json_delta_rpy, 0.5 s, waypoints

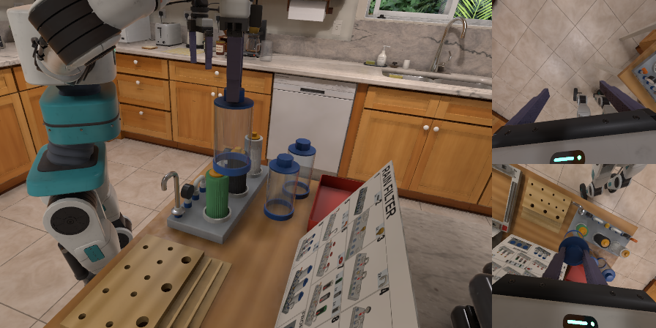R 367 -436 368, 0 0 -100, 40 91 0, 43. L 460 252 295, 0 0 -100, 21 -98 0, 128. Base. Camera 163 -1021 536, 33 82 -47, 93 -35 5

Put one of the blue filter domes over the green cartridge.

{"right": {"position": {"x": -17.5, "y": 47.5, "z": -11.8}, "rotation": {"roll": 0.4, "pitch": 0.2, "yaw": 18.6}, "grip": 0.25}, "left": {"position": {"x": 0.0, "y": 0.1, "z": 0.4}}, "base": {"forward": -0.3, "left": 0.0, "turn_left": 0.0}}
